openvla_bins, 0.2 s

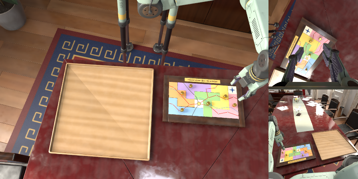R 433 -1 950, 0 36 93, 44 84 -32, 60. Base. Camera 1050, 0 -36 -93

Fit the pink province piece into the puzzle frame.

done
